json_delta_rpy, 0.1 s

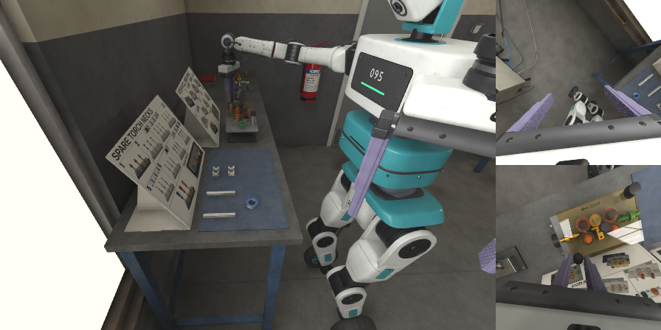R 474 -598 147, 0 0 -100, 53 85 0, 29. L 306 378 323, 0 0 -100, 76 -65 0, 128. Base. Camera 532 523 542, -11 -80 -59, -99 13 1

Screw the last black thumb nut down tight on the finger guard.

{"right": {"grip": 0.16}}
